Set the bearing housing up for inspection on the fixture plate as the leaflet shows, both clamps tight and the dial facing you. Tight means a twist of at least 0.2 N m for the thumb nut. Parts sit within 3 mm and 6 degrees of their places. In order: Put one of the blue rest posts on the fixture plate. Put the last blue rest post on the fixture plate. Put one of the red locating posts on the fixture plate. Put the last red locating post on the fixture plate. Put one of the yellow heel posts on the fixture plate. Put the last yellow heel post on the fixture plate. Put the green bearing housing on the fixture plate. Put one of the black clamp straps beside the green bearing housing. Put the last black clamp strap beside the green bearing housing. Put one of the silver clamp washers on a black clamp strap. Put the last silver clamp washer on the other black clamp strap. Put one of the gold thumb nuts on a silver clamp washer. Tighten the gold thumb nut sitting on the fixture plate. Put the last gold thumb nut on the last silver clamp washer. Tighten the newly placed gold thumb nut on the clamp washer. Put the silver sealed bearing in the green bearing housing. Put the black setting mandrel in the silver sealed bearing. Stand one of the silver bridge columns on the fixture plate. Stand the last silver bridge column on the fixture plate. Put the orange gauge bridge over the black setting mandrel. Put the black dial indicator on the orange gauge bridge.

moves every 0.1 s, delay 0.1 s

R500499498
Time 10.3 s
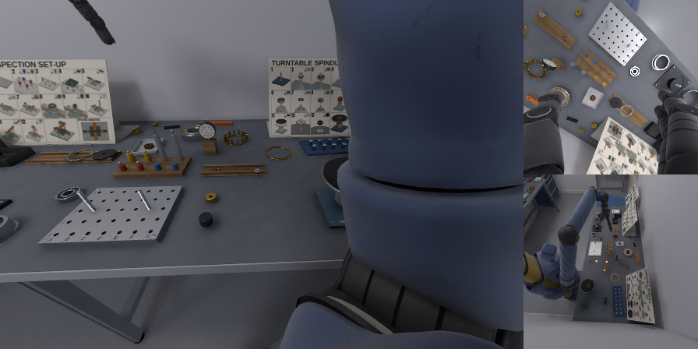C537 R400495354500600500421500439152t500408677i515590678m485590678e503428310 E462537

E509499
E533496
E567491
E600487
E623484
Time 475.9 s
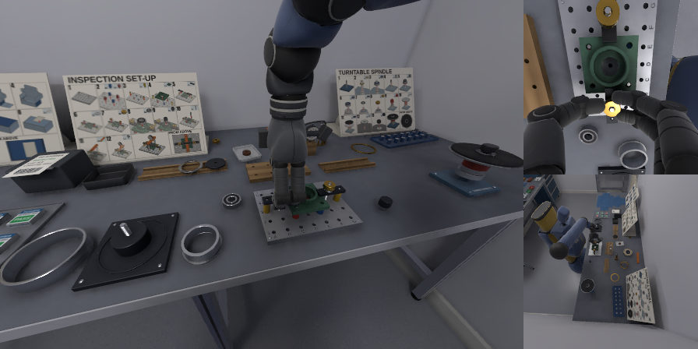C534 R510564324500600500510500401011t500481658i515511658m485519660e619457310 E497534

R498499499500506500500
R498498499500504499500
R498498499500504499500
hold
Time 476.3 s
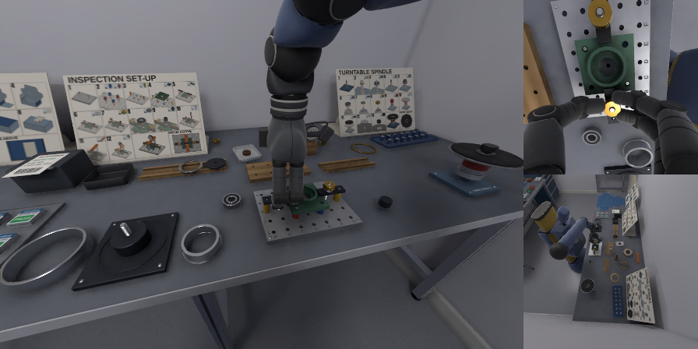C534 R510564324500600500503500400011t500481658i515511658m485519660e619458310 E497534

R498498499501503500500
R498499498501504500500
Ri500497498m500483490
R497498499500503499500
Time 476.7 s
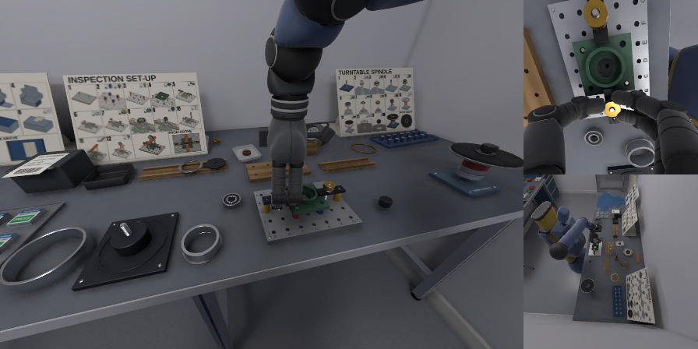C534 R510564324500600501498501400011t500481658i515510658m485519660e619458310 E497534

R497498499500503499500
R497498498500503499500
R497498498500503500500
R497498498500504500500
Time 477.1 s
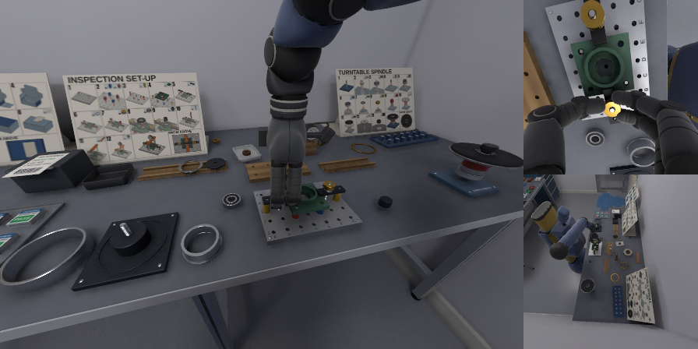C534 R510564324500600500495500400011t500481658i515510658m485519659e619458311 E497534

R497498498501505500500
R497498498501507499500
R497498498500508499500e498497499
R497498498500508499500
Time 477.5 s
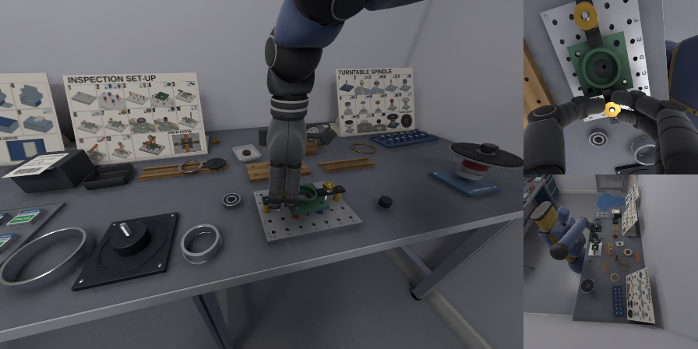C534 R510564324500600501489501401011t500481658i515510658m485519659e619458311 E497534

R497498499501508500500
R497498499500508500500i500498499
R497498499500508500500
R497499499500507499500
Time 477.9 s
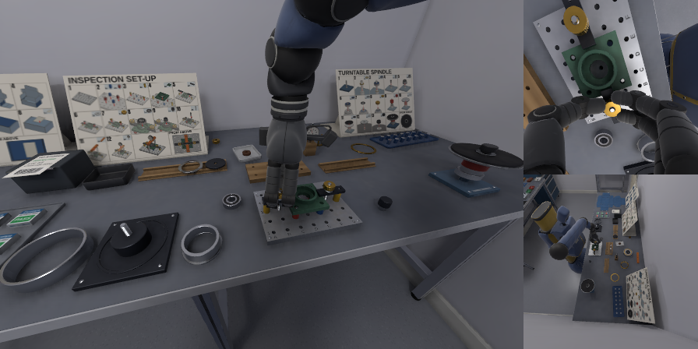C534 R511564324500600500479500402011t500481658i515510658m485519659e619458311 E497534

R497498499501506499500
hold
R497499499500504500500
R497499499500504500500
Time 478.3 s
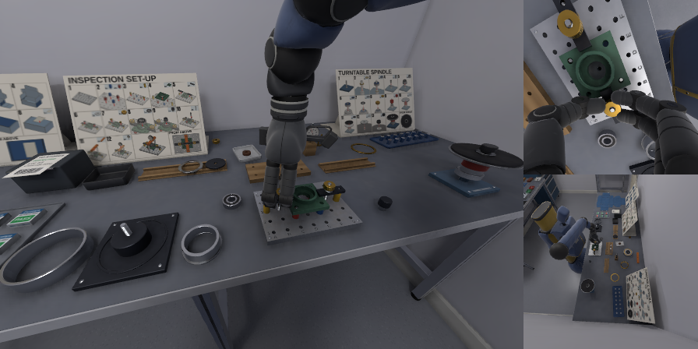C534 R511564324500600501472501404011t500481658i515510658m485519659e619458311 E497534

Ri500499500m500482490
R497498499500503499500
R498498499500504499500
R497499499500504499500
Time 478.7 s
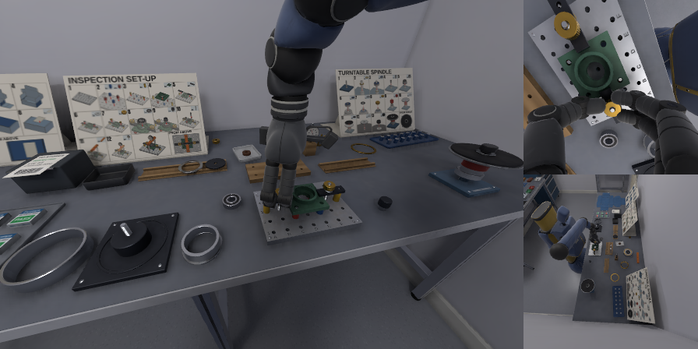C534 R511564324500600500468500405011t500481658i515510658m485519659e619458311 E497534

R497499499501503500500
R497498499501503500500
R498498499500504500500
R497498499500504499500
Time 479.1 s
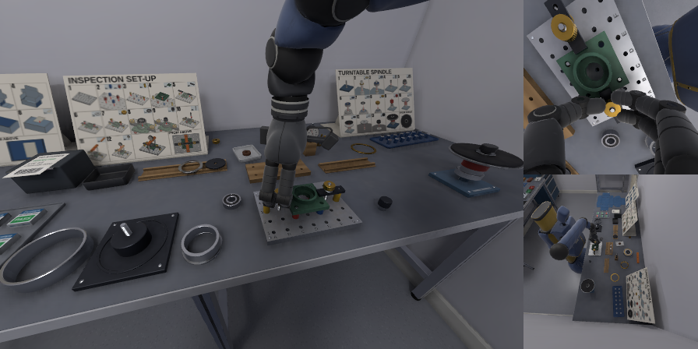C534 R511564324500600501465501406011t500481658i515509658m485520659e619458311 E497534

R497498499500505499500
R497498499500507499500
hold
Ri500501501m500481490
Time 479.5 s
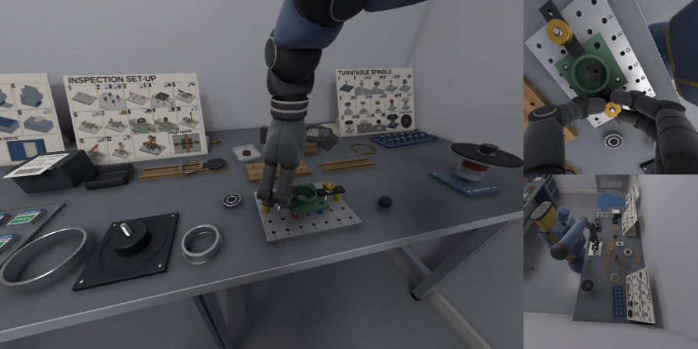C534 R511564324501600500459500409010t500482658i515509658m485520659e619458311 E497534

R497498499501501500500
hold
hold
hold
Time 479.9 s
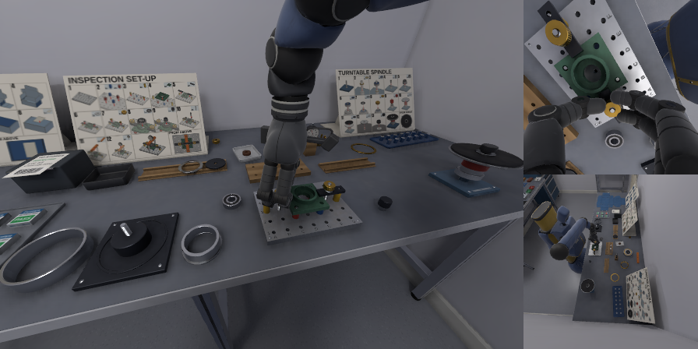C534 R511564324500600500458501409010t500482658i515509658m485520659e619459311 E497534

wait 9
R499499499500500500500
hold
hold
hold
R499499499500500500500i500502501m500480489
hold
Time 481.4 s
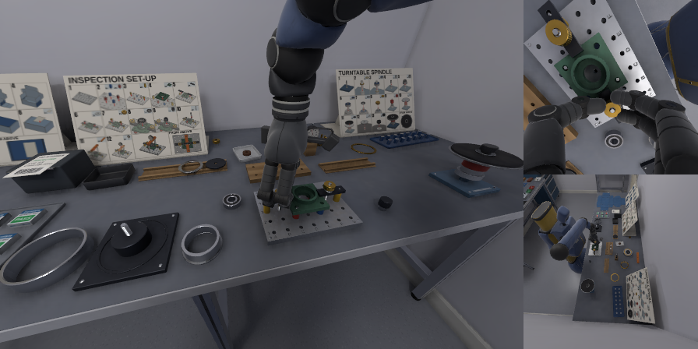C534 R511564324500600500459500409010t500482658i515509658m485520659e620459311 E497534

hold
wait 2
Rt500508496i500501501m500488495
Rt500501500i500501500m500498500
Rt500499500m500501500
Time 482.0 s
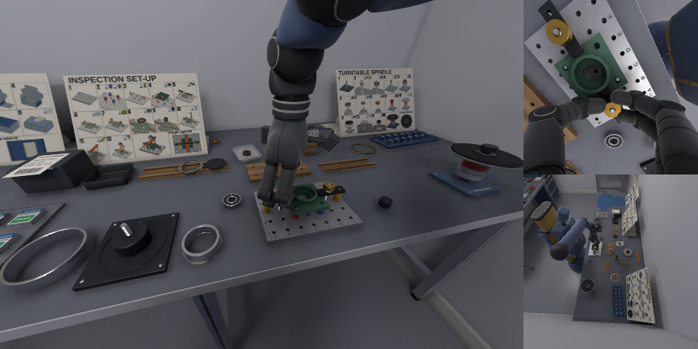C534 R511564324500600500459500409010t500482658i515509658m485520659e620459311 E497534

Rt500497500i500503500m500502500
Rt500496499i500505500m500503499
Rt500493501i500512501m500506500
Rt500495500i500516501m500506500
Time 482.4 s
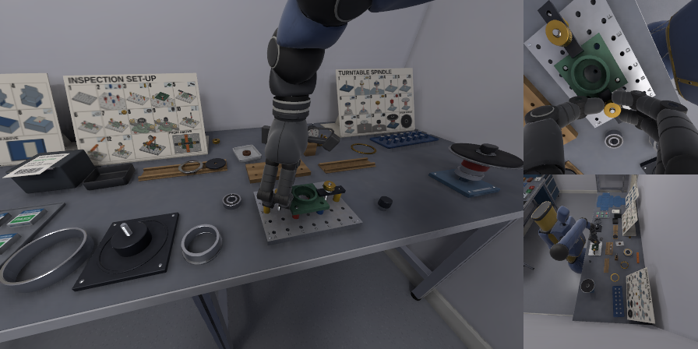C534 R511564324500600500459500409018t500478658i515512658m485524660e620459311 E497534

Rt500498500i500514501m500503500
Ri500506501m500498500
Ri500500501m500496500
hold
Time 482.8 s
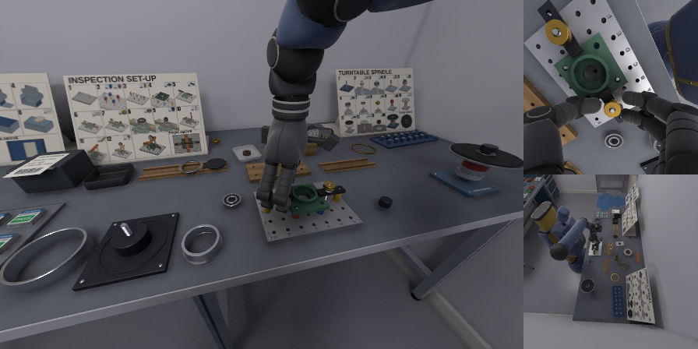C534 R511564324500600500459500409030t500474658i515526660m485527660e620459311 E497534

hold
hold
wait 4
R498499499500493499500
R496499500500486499500
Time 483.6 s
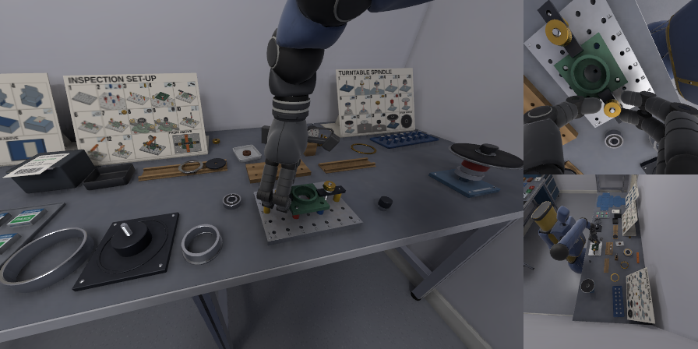C534 R511564324500600500460500409027t500474658i515524660m485524660e620459311 E497534

R495498500500482499500
R497498499500480500500
R498499499500480500500e502499498
R499499500500481500500
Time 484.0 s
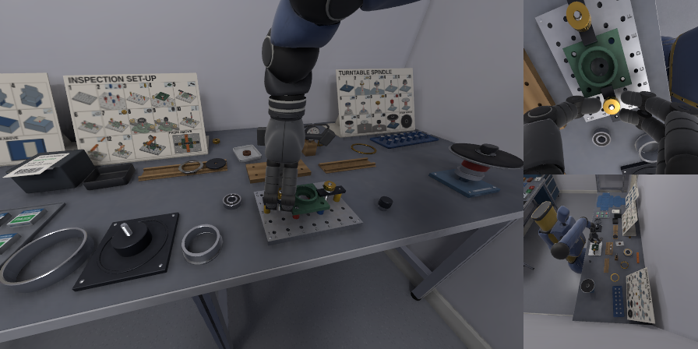C534 R510564324501600500486500401027t500474658i515524660m485524660e618458312 E497534

R498499500501481500500
R497499499501480500500
R498499499500480500500
R498499499500480500500e501499498
